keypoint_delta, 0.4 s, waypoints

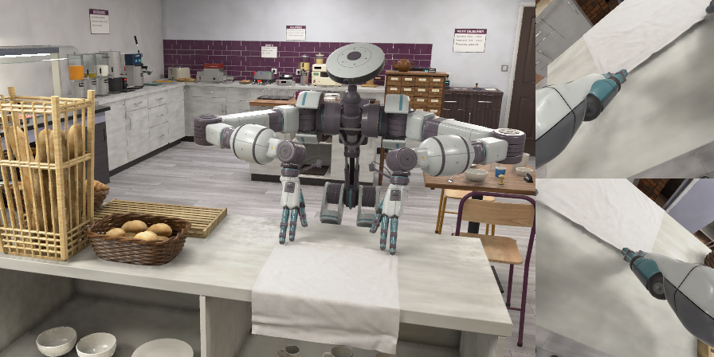R 104 650 1769, 9 94 32, -23 33 -91, 35, tips 73 128 92, 38 177 119, 6 190 125. L 428 652 1696, 8 95 30, 23 -31 92, 35, tips 73 -128 92, 38 -177 120, 6 -189 126. Camera 1599, 0 27 96, 100 -1 0

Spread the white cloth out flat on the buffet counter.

R511503542497498499500497508t500500500i500500500m500497503 L510502539500498503503498512t500500500i500500500m499505505
